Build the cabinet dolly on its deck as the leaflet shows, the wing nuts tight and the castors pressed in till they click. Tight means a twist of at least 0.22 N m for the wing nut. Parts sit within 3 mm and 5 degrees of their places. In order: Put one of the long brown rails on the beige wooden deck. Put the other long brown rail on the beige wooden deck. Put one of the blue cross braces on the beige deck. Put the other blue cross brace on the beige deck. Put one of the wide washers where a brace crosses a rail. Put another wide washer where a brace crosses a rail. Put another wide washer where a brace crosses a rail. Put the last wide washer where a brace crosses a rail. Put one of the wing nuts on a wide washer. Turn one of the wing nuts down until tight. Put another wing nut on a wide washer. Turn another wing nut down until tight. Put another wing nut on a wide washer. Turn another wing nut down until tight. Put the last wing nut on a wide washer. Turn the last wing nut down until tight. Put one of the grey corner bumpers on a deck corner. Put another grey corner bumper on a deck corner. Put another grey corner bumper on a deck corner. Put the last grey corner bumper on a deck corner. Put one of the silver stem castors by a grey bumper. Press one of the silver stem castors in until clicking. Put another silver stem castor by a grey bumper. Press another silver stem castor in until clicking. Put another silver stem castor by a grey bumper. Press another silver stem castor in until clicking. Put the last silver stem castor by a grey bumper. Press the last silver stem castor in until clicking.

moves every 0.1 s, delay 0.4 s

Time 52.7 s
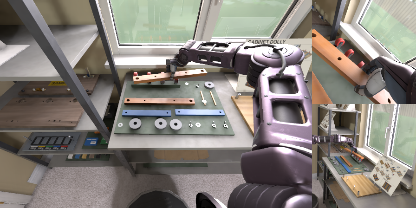C549 R518601391490599498473500596034t514516604i517563605m503563605r489563602l477561592e568543316 E485549

hold
hold
B499496499
B499489496
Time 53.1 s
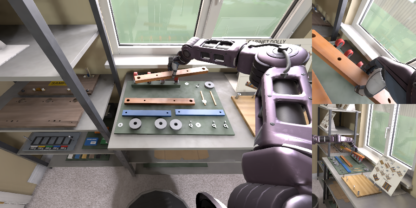C549 R519600391490599497473500596034t513516604i517563605m503563605r489563602l477561592e569543316 E485549

B498480493
B496472491
B495464489
B494457486
B493451484
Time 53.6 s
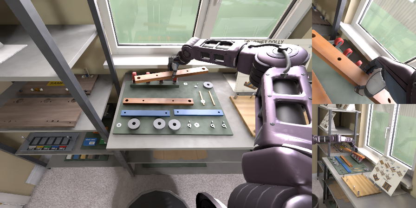C549 R520600391490600497473500596034t513516604i517563605m503563605r489563602l477561592e570543316 E485549

Rt498527492m501492498 B492446482
B492441481
B492437480
B491435479
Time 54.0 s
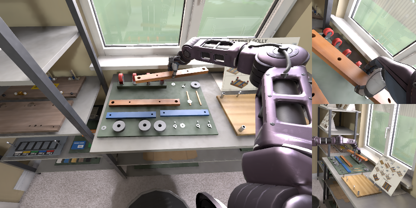C549 R519600391490599497473500596034t513516604i517563605m503563605r489563602l477561592e569543316 E485549

B490435478
B490435478
B491436479
B492438480
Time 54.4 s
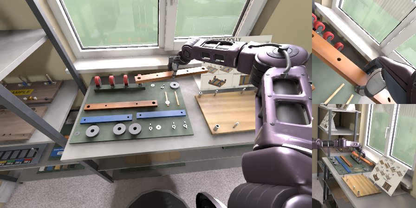C549 R519600391490599497473500596034t512516604i517563605m504563605r489563602l477562592e569543316 E485549

B492442481
B492446482
B493451484
B494457486
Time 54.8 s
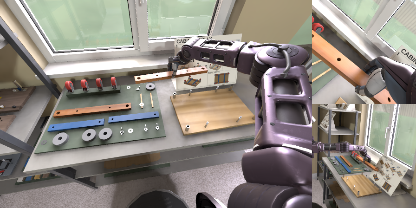C549 R519600391490599497473500596034t512516604i517563605m504563605r489563602l477562592e568543316 E485549

B495464488
B496471491
B498480494
B499489496
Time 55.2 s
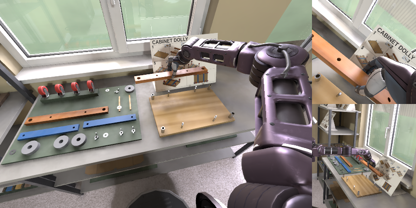C549 R519600391490599497473500596034t512516604i517563605m504563605r489563602l477562592e568543316 E485549

Rt501527492r501496499l499498500
hold
hold
hold
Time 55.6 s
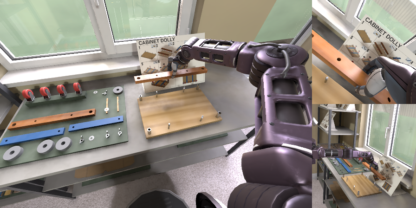C549 R518600391490599497473500596034t512516604i517563605m504563605r489563602l477562592e568543316 E485549

hold
hold
hold
hold
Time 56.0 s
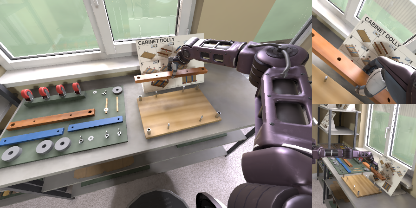C549 R519600391490599497473500596034t513516604i517563605m504563605r490563602l476561592e569543316 E485549

Rl501497500
hold
hold
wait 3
R499507496
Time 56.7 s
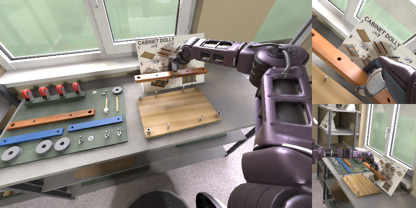C549 R519600391490599497473500596034t513516604i517563605m504563605r490563602l476561592e569543316 E485549

R498517494500500499500
R497525492500499498500
R496527492501499497500
R496527491
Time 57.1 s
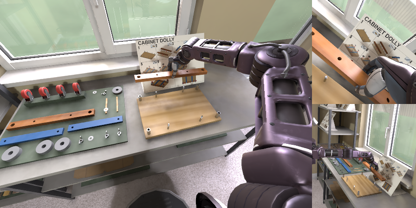C549 R519600391490599497473500596034t513516604i517563605m504563605r490563602l477560592e569544316 E485549

R497524492501500498500
R498520495
R499514497
R499507499e497500501
